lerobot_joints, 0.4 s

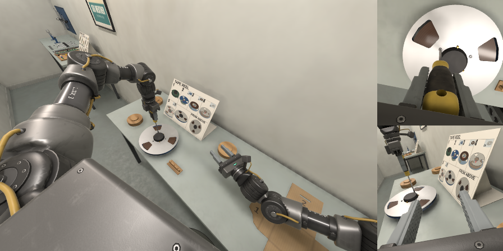R joints 55 21 -109 101 33 -17 -128, 497 97 211, 50 86 -9, 86 -50 0, 55. L joints 98 51 -125 69 -64 15 -84, 548 538 185, 0 -1 -100, -24 -97 1, 33. Torso joints 874. Base. Head 30 46. Camera 119 40 751, 60 35 -72, 50 -87 0
{"right_j1.pos": 54.8, "right_j2.pos": 21.0, "right_j3.pos": -108.9, "right_j4.pos": 101.5, "right_j5.pos": 32.8, "right_j6.pos": -16.6, "right_j7.pos": -128.5, "right_grip.pos": 50, "left_j1.pos": 98.1, "left_j2.pos": 51.2, "left_j3.pos": -125.3, "left_j4.pos": 69.2, "left_j5.pos": -64.4, "left_j6.pos": 15.2, "left_j7.pos": -83.9, "left_grip.pos": 30, "t1.pos": 873.6, "forward.pos": 0.0, "left.pos": 0.0, "turn_left.pos": 0.0, "pan.pos": 29.9, "tilt.pos": 46.1}

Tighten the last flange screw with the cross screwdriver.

{"right_j1.pos": 55.1, "right_j2.pos": 21.1, "right_j3.pos": -108.8, "right_j4.pos": 101.8, "right_j5.pos": 32.6, "right_j6.pos": -16.9, "right_j7.pos": -128.2, "right_grip.pos": 50, "left_j1.pos": 98.3, "left_j2.pos": 51.2, "left_j3.pos": -125.5, "left_j4.pos": 69.1, "left_j5.pos": -64.1, "left_j6.pos": 15.1, "left_j7.pos": -133.3, "left_grip.pos": 0, "t1.pos": 870.3, "forward.pos": 0.0, "left.pos": 0.0, "turn_left.pos": 0.0, "pan.pos": 29.9, "tilt.pos": 46.1}
